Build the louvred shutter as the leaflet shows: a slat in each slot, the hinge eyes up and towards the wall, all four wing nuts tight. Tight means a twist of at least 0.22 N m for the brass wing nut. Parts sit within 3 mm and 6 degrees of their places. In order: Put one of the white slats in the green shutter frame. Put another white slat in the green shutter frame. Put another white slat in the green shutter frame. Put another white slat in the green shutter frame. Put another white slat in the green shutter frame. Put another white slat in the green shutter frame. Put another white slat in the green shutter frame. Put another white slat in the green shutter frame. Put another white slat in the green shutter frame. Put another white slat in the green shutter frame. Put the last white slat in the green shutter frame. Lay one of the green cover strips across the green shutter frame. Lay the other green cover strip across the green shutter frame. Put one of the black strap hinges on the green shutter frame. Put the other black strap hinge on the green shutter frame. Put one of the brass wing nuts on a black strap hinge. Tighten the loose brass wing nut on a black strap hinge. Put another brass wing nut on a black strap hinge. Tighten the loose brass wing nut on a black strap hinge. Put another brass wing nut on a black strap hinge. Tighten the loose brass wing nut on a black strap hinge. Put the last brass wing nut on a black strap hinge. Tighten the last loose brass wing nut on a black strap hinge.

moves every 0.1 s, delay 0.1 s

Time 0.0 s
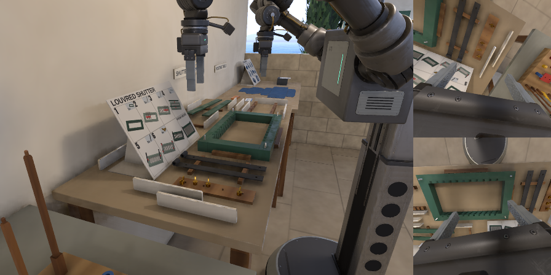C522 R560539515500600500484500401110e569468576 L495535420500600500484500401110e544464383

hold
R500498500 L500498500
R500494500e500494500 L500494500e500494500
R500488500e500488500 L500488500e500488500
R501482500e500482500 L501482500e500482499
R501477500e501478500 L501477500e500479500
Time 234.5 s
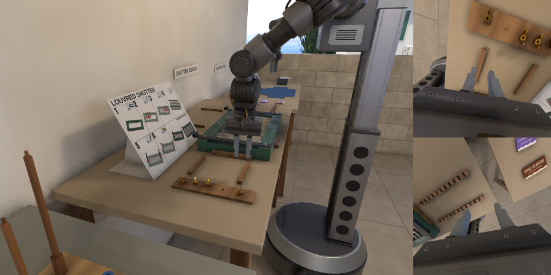C522 R618559693499600500560500580054e671471712 L530595433500600501404500526025e572482417

L490501455499487500500
L492500462500489500500
L494500473500492501500
L497500483499495501500
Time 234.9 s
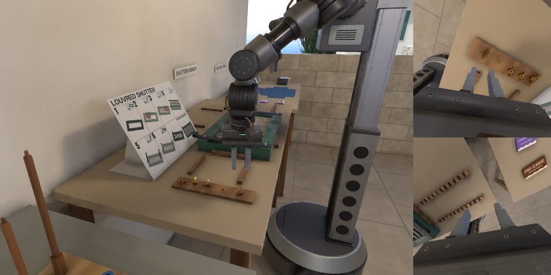C522 R617559693499600500560500580054e671471712 L527595414500600501400500508025e572484417

L499500493499498500500
hold
hold
hold
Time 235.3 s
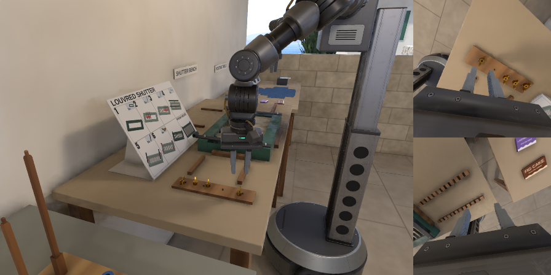C522 R618559693499600500560500580054e671471712 L526595409500600500400500503025e572484418

hold
L500501499500505500500
L500502499500510500500
L500504500500514500500
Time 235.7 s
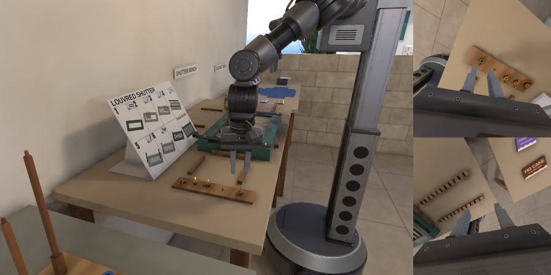C522 R618559693499600500560500580054e671471712 L526596409500600500400500508025e572484418

L500504500500517500509
L500505500500519500500
L500505499500519500500
L501505499500518500500
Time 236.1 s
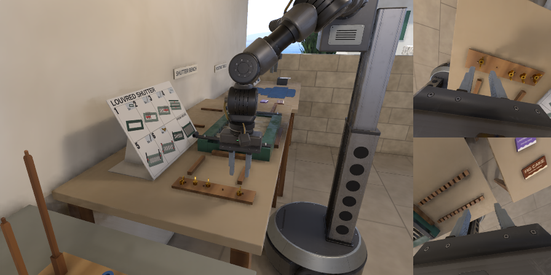C522 R617559693499600500560500580054e671471712 L526597409500600500405500531034e571485418

L501505499500519500500
L501505499500519500500
L501504499500519500500
L501504499500518500500
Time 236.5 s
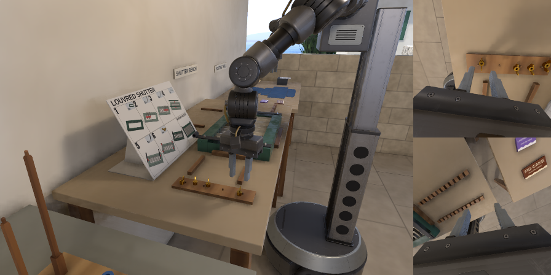C522 R618559693499600500560500580054e671471712 L526599409500600500416500555034e570486419

L501504499500518500500
L501507499500519500500e497500504
L501511500500518500500e493503506
L500520501500513501500
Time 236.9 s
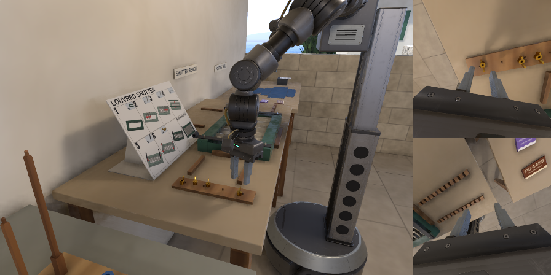C522 R618559693499600500560500580054e671471712 L527602408500600500433500574034e569487420

L501528501500508500500
L501526501
L500518501
L500509500500500501500
